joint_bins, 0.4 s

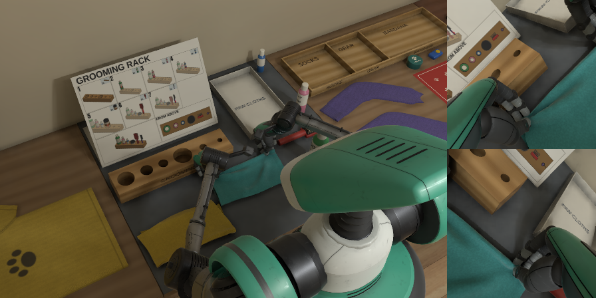R joints 39 39 -44 86 40 -69 26, 536 -226 22, -23 -2 -97, 97 9 -23, 0, tips 15 42 123, 21 55 126, 2 52 124, -13 48 122, -28 49 109. L joints 39 6 -48 76 17 -67 31, 540 -35 22, -9 -4 -99, -96 27 8, 1, tips 16 -41 123, 21 -58 125, 4 -57 125, -13 -53 121, -27 -54 109. Torso joints 312. Base. Camera -240 456 1272, 53 -35 -77, -53 -85 3

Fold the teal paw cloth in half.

130 127 128 126 130 126 127 0 127 119 135 128 134 131 128 132 130 128 130 128 128 130 128 115 136 122 148 101 141 143 0 128 133 131 128 126 129 128 127 129 128 127 128 128 126 129 128 128 128 128
